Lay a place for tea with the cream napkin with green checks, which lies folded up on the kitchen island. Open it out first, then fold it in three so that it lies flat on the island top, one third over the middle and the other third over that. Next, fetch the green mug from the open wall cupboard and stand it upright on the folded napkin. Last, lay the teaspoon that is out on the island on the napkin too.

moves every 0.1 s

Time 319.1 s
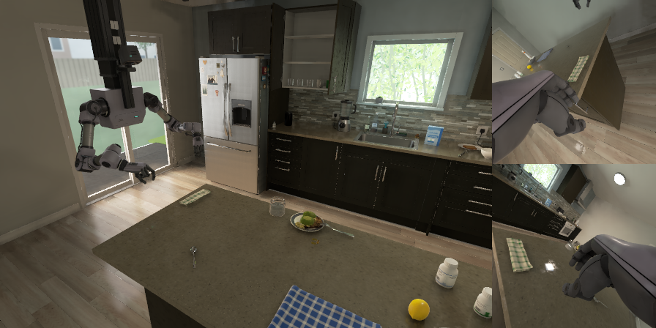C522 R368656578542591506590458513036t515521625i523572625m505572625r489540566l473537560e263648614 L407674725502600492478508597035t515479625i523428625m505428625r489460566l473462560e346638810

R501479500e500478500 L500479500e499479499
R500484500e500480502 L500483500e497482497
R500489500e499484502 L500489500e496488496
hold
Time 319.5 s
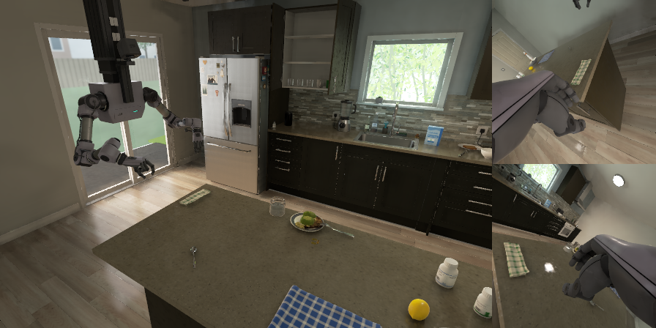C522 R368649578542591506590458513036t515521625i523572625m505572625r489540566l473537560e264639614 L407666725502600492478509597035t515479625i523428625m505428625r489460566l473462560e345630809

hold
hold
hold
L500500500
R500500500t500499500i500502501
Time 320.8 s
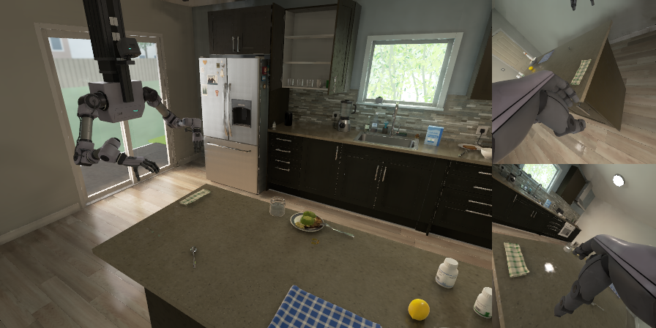C522 R368649578542591506590458513096t515488623i526606624m505606625r484605622l461599605e264639614 L407667725502600492478509597035t515479625i523428625m505428625r489460566l473462560e345630809

R501499500t500499500
R503496500500500498500
R507490499500500494500
R512483498500501491500
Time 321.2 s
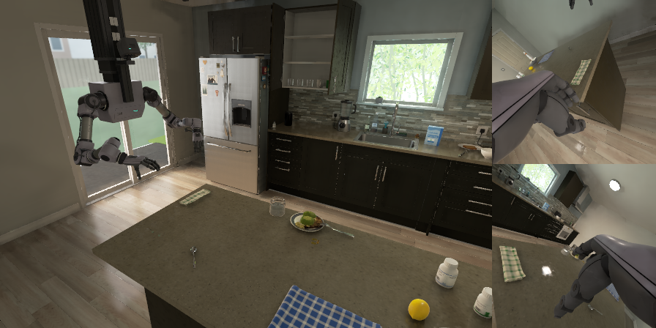C522 R370646578547588506587453513096t515488623i526606624m505606625r484606622l460602603e264639614 L407667725502600492478509597035t515479625i523428625m505428625r489460566l473462560e345630809

R517476498500502487500
R521467498500502483500
R522459496500503480500
R523450494500504477500
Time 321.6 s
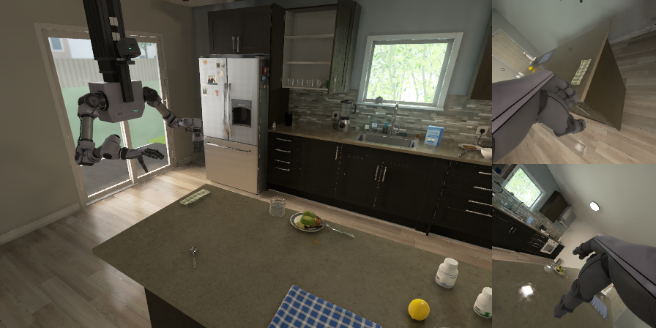C522 R380630576568573504573432510096t515488623i526606624m505606625r484606622l460602603e266638613 L407667725502600492478509597035t515479625i523428625m505428625r489460566l473462560e345630809

R522444493501505474500
R519437491501507471500
R514431489503508469500
R508427486504510468500
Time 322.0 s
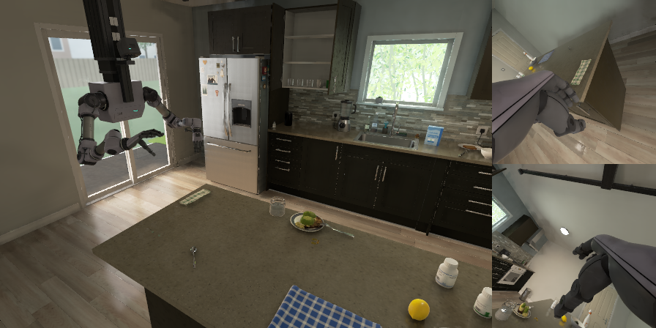C522 R388601572592539497539408501096t515488623i526606624m505606625r484606622l460602603e271637611 L407667725502600492478509597035t515479625i523428625m505428625r489460566l473462560e345630809

R501425482506512467500
R494426479508513467500
R486428475510515467500
R479435472513516468500e516494496
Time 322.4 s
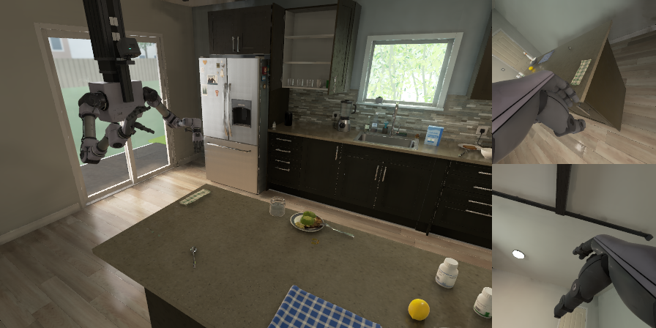C522 R385568561598494480491401486096t515488623i526606624m505606625r484606622l460602603e277634610 L407667725502600492478509597035t515479625i523428625m505428625r489460566l473462560e345630809

R473442469516516469500
R468451466518517471500
R467463467520517474500
R466474468523516475500
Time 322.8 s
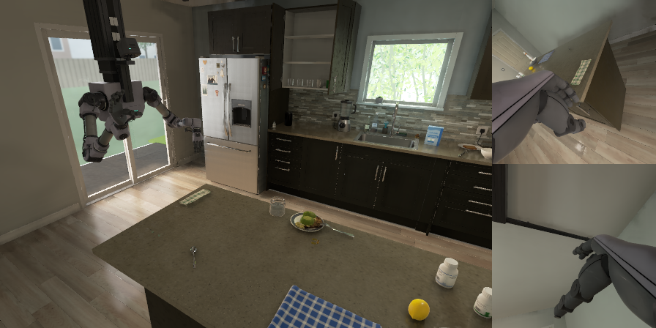C522 R371548546581466452448421467096t515488623i526606624m505606625r484606622l460602603e283630607 L407667725502600492478509597035t515479625i523428625m505428625r489460566l473462560e345630809

R467485469525515478500
R471495472526514481500
R476504476527512484500
R481511480527510487500
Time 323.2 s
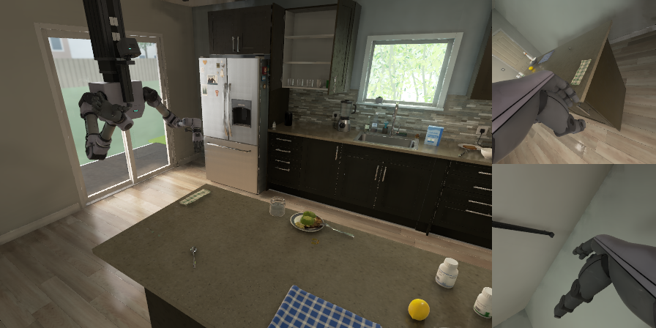C522 R358548533561471426424454455096t515488623i526606624m505606625r484606622l460602603e289627606 L407667725502600492478509597035t515479625i523428625m505428625r489460566l473462560e345630809

R485516485527508490500
R490519491526506493500
R493521495525505494500
R496520499523503496500
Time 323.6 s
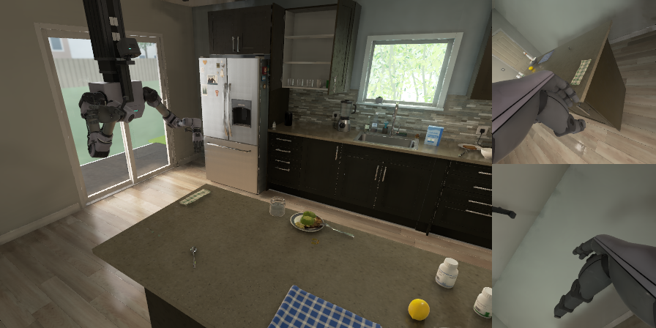C522 R354556530553492416416478450096t515488623i526606624m505606625r484606622l460602603e294623604 L407667725502600492478509597035t515479625i523428625m505428625r489460566l473462560e345630809

R498519502520502497500
R499517504518501498500
R500514505515500499500
R501511505512500500500
